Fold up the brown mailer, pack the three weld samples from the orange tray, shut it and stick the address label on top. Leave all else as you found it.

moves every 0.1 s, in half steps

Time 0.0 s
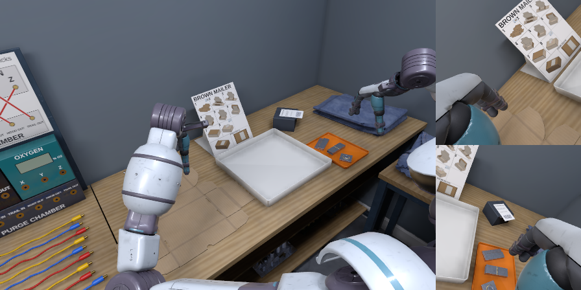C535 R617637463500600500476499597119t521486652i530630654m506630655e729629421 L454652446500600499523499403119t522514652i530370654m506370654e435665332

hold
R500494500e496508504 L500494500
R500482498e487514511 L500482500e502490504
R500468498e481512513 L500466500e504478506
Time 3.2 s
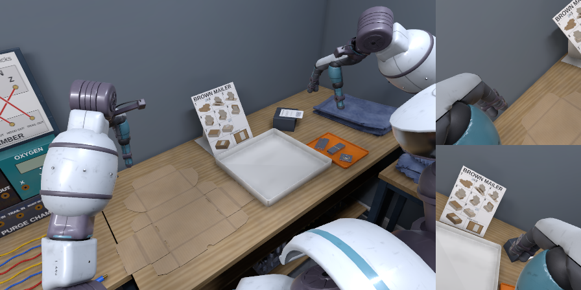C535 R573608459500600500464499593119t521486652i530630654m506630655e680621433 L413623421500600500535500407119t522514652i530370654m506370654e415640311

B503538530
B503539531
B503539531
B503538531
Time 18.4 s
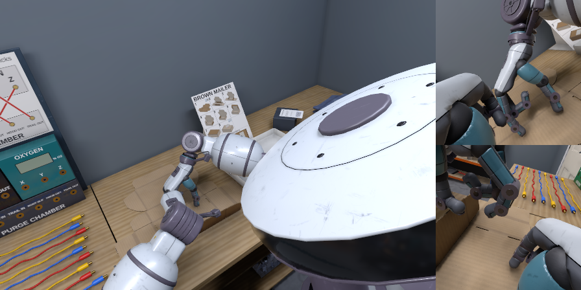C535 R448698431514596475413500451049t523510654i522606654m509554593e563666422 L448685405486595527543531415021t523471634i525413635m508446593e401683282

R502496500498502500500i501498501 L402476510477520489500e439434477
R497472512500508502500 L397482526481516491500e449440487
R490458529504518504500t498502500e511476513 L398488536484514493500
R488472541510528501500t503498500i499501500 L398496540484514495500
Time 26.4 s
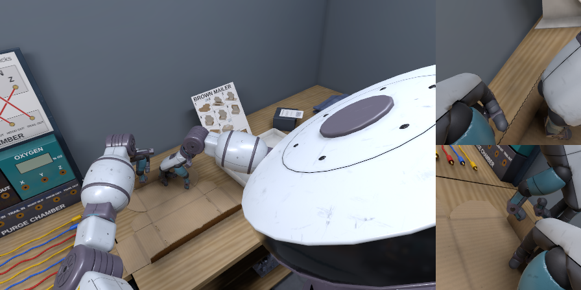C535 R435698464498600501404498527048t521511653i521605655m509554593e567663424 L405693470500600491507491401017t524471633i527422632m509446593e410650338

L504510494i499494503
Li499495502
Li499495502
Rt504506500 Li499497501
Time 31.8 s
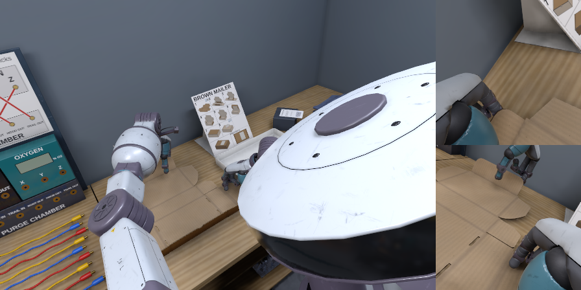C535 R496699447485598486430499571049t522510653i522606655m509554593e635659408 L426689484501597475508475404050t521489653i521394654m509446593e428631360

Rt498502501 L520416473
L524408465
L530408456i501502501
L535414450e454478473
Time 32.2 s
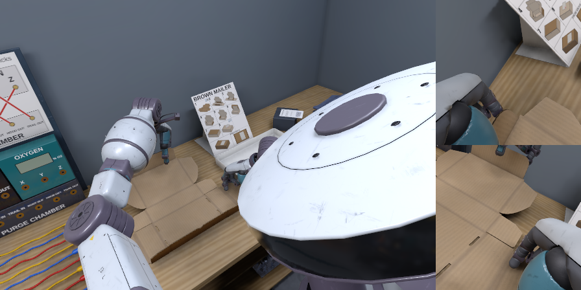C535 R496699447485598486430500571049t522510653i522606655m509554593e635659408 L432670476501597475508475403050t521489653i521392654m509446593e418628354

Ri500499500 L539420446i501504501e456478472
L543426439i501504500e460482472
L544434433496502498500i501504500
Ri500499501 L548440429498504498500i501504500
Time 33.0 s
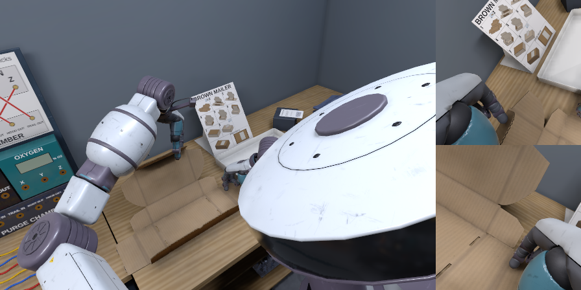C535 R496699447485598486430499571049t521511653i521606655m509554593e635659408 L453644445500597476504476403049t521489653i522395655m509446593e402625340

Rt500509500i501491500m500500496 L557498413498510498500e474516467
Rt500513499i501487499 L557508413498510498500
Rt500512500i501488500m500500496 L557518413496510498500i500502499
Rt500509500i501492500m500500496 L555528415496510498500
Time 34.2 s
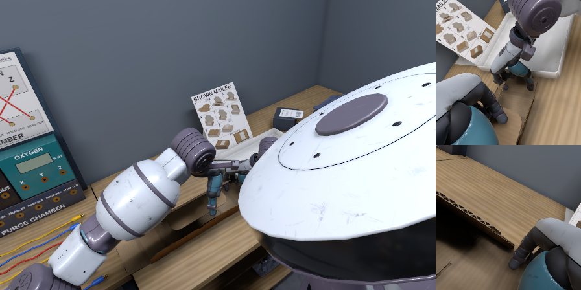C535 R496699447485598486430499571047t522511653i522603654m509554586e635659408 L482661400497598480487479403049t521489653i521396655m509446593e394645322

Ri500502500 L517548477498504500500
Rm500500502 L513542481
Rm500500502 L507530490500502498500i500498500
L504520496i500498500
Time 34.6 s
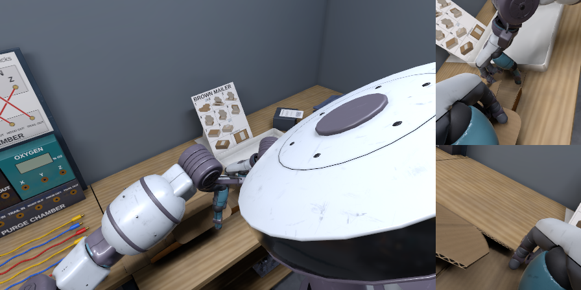C535 R496699447485598486430499571047t522511653i522603654m509554589e635659408 L486670394496598480484479403049t521489653i521395655m509446593e394650318

L502512500498502500500
hold
Rm500500501
hold
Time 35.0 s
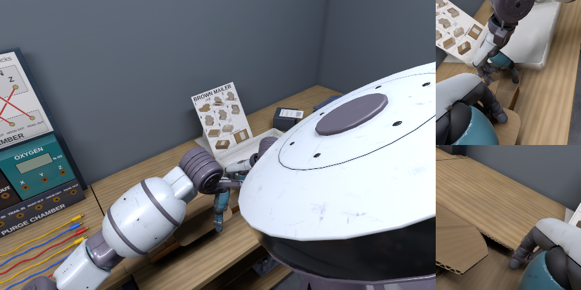C535 R496699447485598486430499571047t522511653i522603654m509554591e635659408 L486671393496598479484479404049t521489653i521394655m509446593e394650318

L494494508
L483478515500498500500
L467458526498494500500
L450444535498492500500e482456505
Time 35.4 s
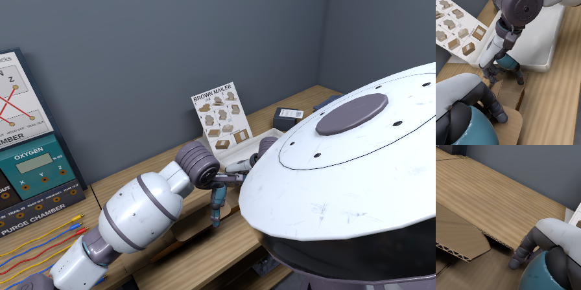C535 R497699447485598486430499571047t522511652i522603654m509554591e635659408 L483666395496598479485479403049t521489653i522394655m509446593e393647319

L436438542498492500500
L428440544498492500500
L422446545496492500500
L420450545498492500500i500500499
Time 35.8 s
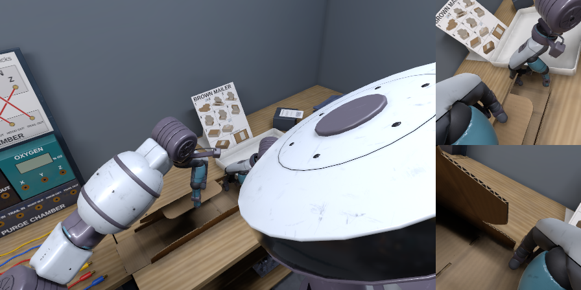C535 R496699447485598486430499571047t522511652i522603654m509554591e635659408 L469653403498597478491478403050t521489653i521393655m509446593e389638319

L416458545498494500500i500501499
L412468543498494500500
L406478539498492500500i500501500
L404484538498492500500
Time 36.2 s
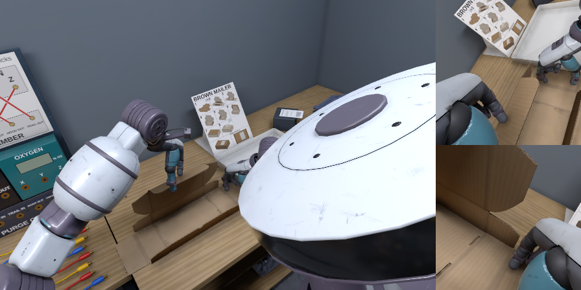C535 R496699447485598486430499571047t522511652i522603654m509554591e635659408 L451645411499597476496476403049t521489653i522394654m509446593e386632316

L402488536500494502500i500501501e483478479
L402494532500494502500e483480477
L399500528500494500500e485486477
L399506524498494500500
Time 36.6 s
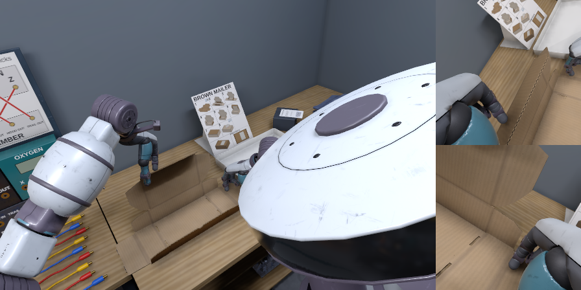C535 R497699447485598486430499571047t522511652i522603654m509554591e635659408 L430643416501597475500475403049t521489653i521395655m509446593e383629311

L397508518498494502500
L400510508500494502500
L410510499
L431508492500498500500
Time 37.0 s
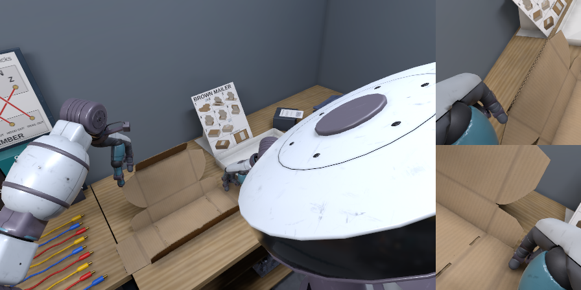C535 R496699447485598486430499571047t522510652i522603654m509554591e635659408 L410644417501597475504475403049t521489653i521395655m509446593e380628306

L457506492
L482506499
L496504504
hold
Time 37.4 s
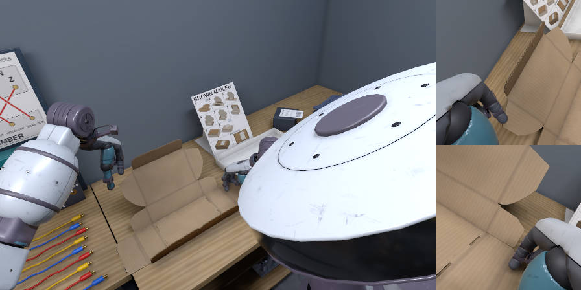C535 R496699447485598486430499571047t522510652i522603654m509554591e635659408 L404644415501597475504475403049t521489653i521395655m509446593e379628303

hold
L498504504
L496504506
L487512523500498500500
L474518544498496500500
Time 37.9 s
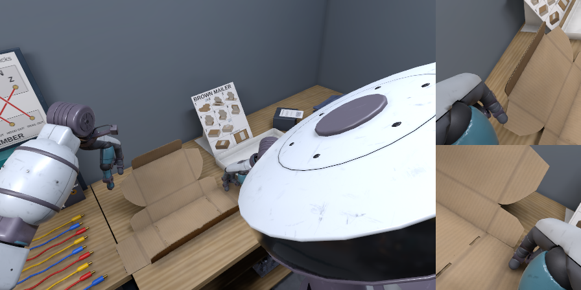C535 R496699447485598486430499571047t522511652i522603654m509554591e635659408 L404644416501597475504475403049t521489653i522395655m509446593e379628304

L466528568498496500500e516492543
L469530584498494500500
L509524584i500499500
L558512577
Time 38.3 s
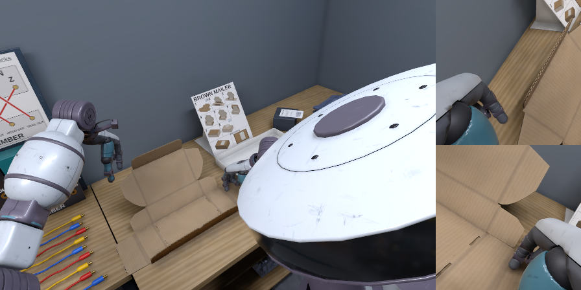C535 R496699447485598486430499571047t522510652i522603654m509554591e635659408 L398649429503596473507473404049t521489653i521395655m509446593e384627315

L588508571
L594504567e542492564
L594502563
L596500559
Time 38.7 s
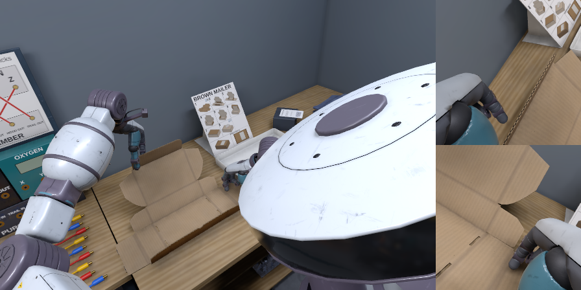C535 R496699447485598486430499571047t522510652i522603654m509554591e635659408 L418649445502596474508474404049t521489653i521394655m509446593e393625330

L601502548
L600496538
L599488514502504500500
L599480486502506500500e513496515
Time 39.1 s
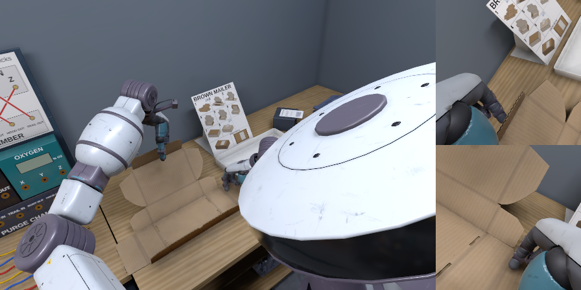C535 R496699447485598486430499571047t522510652i522603654m509554591e635659408 L439648452502597474507474404049t521489653i521394655m509446593e402626340

L588478455502506500500
L574480434502508500500
L564488422500508498500i500501500
L561498414500510498500
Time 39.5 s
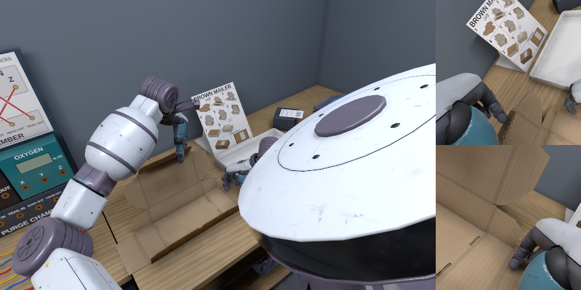C535 R496699447485598486430499571047t522510652i522603654m509554591e635659408 L457643439500597477502477403049t521489653i521394655m509446593e400627338

L557510411498510498500e478522467
L557518411498510498500e480522467
L555530413498508498500
L553542415498508498500
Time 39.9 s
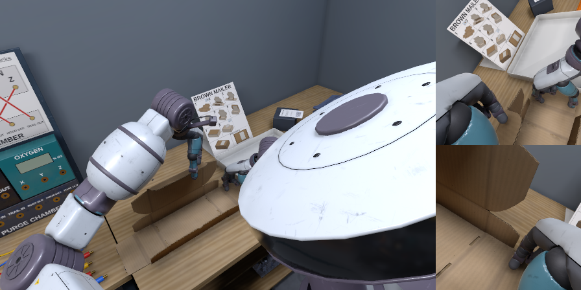C535 R496699447485598486430499571047t522510652i522603654m509554591e635659408 L468645422499598478496478403049t521489653i521395655m509446593e396632331

L546550425498508498500
L539552438498508498500
L535554446498508500500
L531554450498508500500
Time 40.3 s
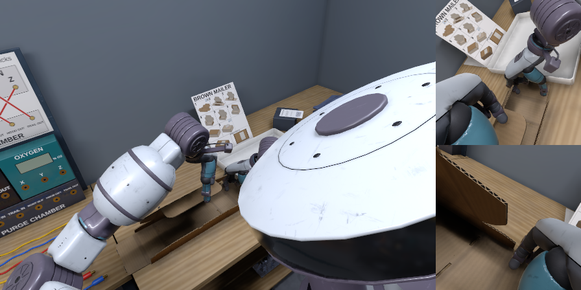C535 R496699447485598486430499571047t522510652i522603654m509554591e635659408 L478654407498598479490479403049t521489653i521395655m509446593e395641325

L528554456500506498500
L524554465500506498500i500500499e497530478
L518548473
L515544479498504500500
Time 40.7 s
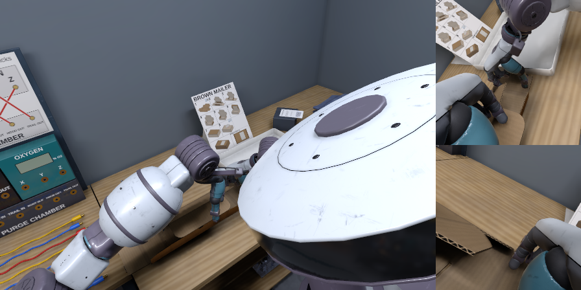C535 R496699447485598486430499571047t522511652i522603654m509554591e635659408 L484666397497598480486480403049t521489653i521395654m509446593e394647321

L511536483
L506526492
L502516498500502498500i500500501
L500508502
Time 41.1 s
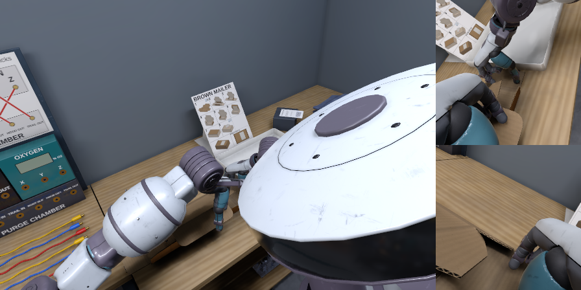C535 R496699447485598486430499571047t522511652i522603654m509554591e635659408 L486670394496598480485479403049t521489653i521395654m509446593e394651318

hold
L500502504498500500500
Li500499500
L498502506
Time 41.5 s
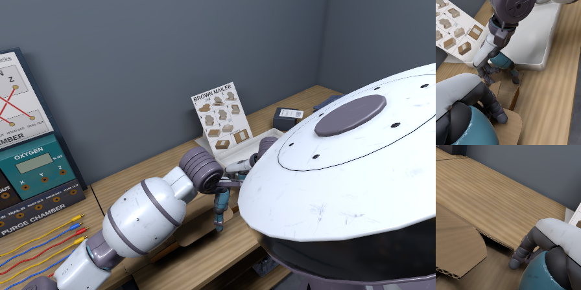C535 R496699447485598486430499571047t522510652i522603654m509554591e635659408 L486671393497598480484479404049t521489653i521395655m509446593e394651318

L489488513498498500500
L475468519498496500500
L458450530498494500500i500499500
L442440537498492500500
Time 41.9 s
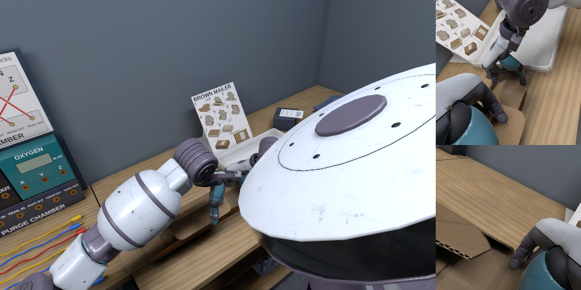C535 R496699447485598486430499571047t522511652i522603654m509554591e635659408 L482664396497598479486479403049t521489653i521395655m509446593e393647319

L430438542498492500500
L426442544498492500500
L422448545498492500500e482454495
L420454545498492500500
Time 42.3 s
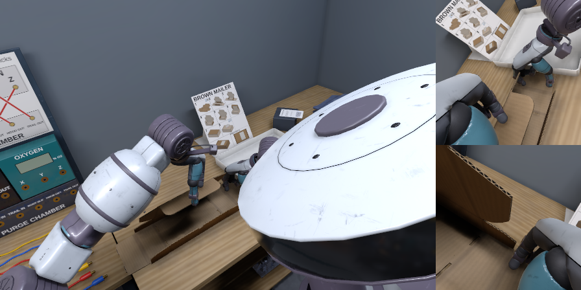C535 R496699447485598486430499571047t522511652i522603654m509554591e635659408 L467651404498597478492478403049t521489653i521394655m509446593e389638319

L412462543498494500500
L408474541498494500500
L404480540498492502500
L404486536498492502500
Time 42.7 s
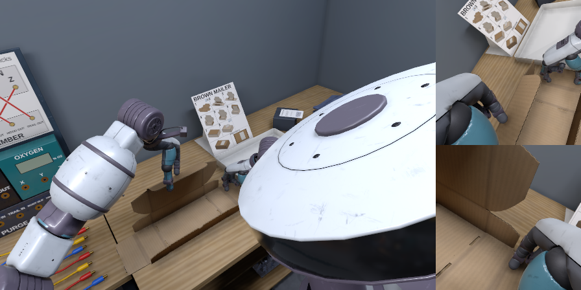C535 R496699447485598486430499571047t522510652i522603654m509554591e635659408 L448644412500597476497476403049t521489653i521394655m509446593e386632316

L402492534500494500500
L400496530500494500500
L399502526500494502500
L399506522498494502500e485486475
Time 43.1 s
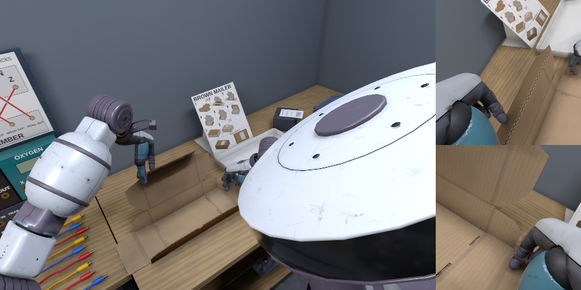C535 R496699447485598486430499571047t522510652i522603654m509554591e635659408 L428642417501597476501476403049t521489653i521394655m509446593e383630311

L399510512498494500500e482488469
L402510504
L420512495500498502500
L443508491500498502500
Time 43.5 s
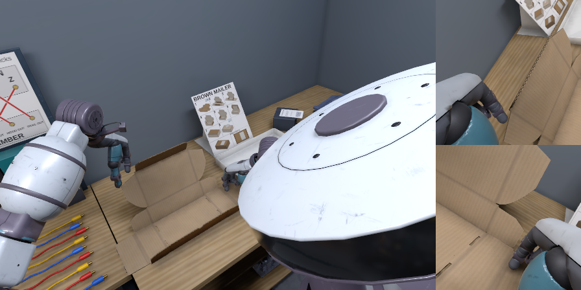C535 R496699447485598486430499571047t522510652i522603654m509554591e635659408 L408644417502597475504475403049t521489653i521394655m509446593e380628305

L470506494
L490504501
hold
hold
